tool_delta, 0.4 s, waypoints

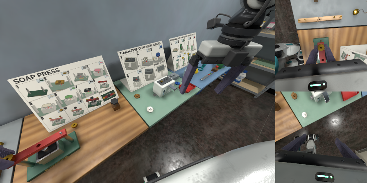R 239 242 257, 0 100 0, 100 0 2, 128. L -435 378 64, 0 100 0, -65 0 76, 29. Base. Camera 1289, 0 70 72, 100 0 0

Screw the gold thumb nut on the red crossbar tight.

R500500500 L501499500500500521471 B500500500
